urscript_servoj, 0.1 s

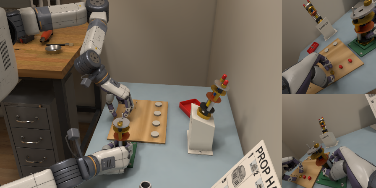R joints 21 50 -40 106 94 -16 27, 539 -107 864, 5 93 -36, 99 -1 12, 8, tips 22 30 124, 17 63 125, 6 43 72, -10 40 64, -21 39 58. L joints 94 34 -110 121 44 -75 99, 501 77 857, 2 -1 -100, -100 0 -2, 21, tips 15 -28 124, 24 -65 125, 6 -65 125, -10 -40 66, -21 -39 59. Torso joints 629. Base. Camera 677 -840 1475, -9 86 -50, 99 11 1
servoj([0.3678, 0.8708, -0.7008, 1.8546, 1.6469, -0.2832, 0.4708]) # right
rq_move(234) # right
set_thumb([0.022, 0.030, 0.124]) # right
set_index([0.017, 0.063, 0.125]) # right
set_middle([0.006, 0.043, 0.072]) # right
set_ring([-0.010, 0.040, 0.064]) # right
set_little([-0.021, 0.039, 0.058]) # right
servoj([1.6425, 0.5883, -1.9231, 2.1153, 0.7629, -1.3082, 1.7308]) # left
rq_move(198) # left
set_thumb([0.015, -0.028, 0.124]) # left
set_index([0.024, -0.065, 0.125]) # left
set_middle([0.006, -0.065, 0.125]) # left
set_ring([-0.010, -0.040, 0.066]) # left
set_little([-0.021, -0.039, 0.059]) # left
set_torso([0.629])
set_base([0.000, 0.000, 0.0000])

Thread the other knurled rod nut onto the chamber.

servoj([0.3686, 0.8640, -0.7139, 1.8356, 1.6388, -0.2949, 0.4684]) # right
rq_move(233) # right
set_thumb([0.015, 0.030, 0.124]) # right
set_index([0.015, 0.063, 0.125]) # right
servoj([1.6303, 0.5897, -1.9289, 2.1050, 0.7513, -1.2988, 1.7286]) # left
rq_move(199) # left
set_index([0.024, -0.066, 0.125]) # left
set_middle([0.006, -0.064, 0.125]) # left
set_ring([-0.010, -0.041, 0.066]) # left
set_little([-0.021, -0.040, 0.059]) # left
